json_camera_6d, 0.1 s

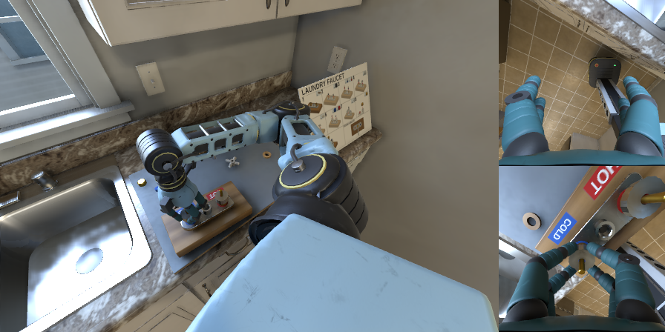R -165 125 514, 0 68 73, 97 18 -16, 12, tips 20 -13 130, 19 14 130, -19 15 130, -19 -15 130. L -411 327 14, 0 68 73, 45 -65 61, 112, tips 19 66 131, 19 -66 131, -19 -66 131, -19 66 131. Base. Head -63 47. Camera 563, 0 -68 -73
{"right": {"position": [-0.165, 0.125, 0.514], "rotation": [0.239, -0.709, 0.664, 0.971, 0.176, -0.162], "gripper": 0.012, "thumb": [0.020, -0.013, 0.130], "index": [0.019, 0.014, 0.130], "middle": [-0.019, 0.015, 0.130], "ring": [-0.019, -0.015, 0.130]}, "left": {"position": [-0.411, 0.327, 0.014], "rotation": [-0.891, -0.333, 0.310, 0.455, -0.652, 0.606], "gripper": 0.112, "thumb": [0.019, 0.066, 0.131], "index": [0.019, -0.066, 0.131], "middle": [-0.019, -0.066, 0.131], "ring": [-0.019, 0.066, 0.131]}, "base": [0.000, 0.000, 0.000], "head": [-1.099, 0.821]}

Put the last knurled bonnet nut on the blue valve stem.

{"right": {"position": [-0.164, 0.127, 0.515], "rotation": [0.770, -0.465, 0.437, 0.638, 0.563, -0.524], "gripper": 0.000, "thumb": [0.019, -0.001, 0.124], "index": [0.019, -0.004, 0.121], "middle": [-0.019, -0.004, 0.121], "ring": [-0.019, 0.004, 0.121]}, "left": {"position": [-0.412, 0.327, 0.014], "rotation": [-0.891, -0.333, 0.310, 0.455, -0.652, 0.607], "gripper": 0.112, "thumb": [0.019, 0.066, 0.131], "index": [0.019, -0.066, 0.131], "middle": [-0.019, -0.066, 0.131], "ring": [-0.019, 0.066, 0.131]}, "base": [0.000, 0.000, 0.000], "head": [-1.098, 0.821]}
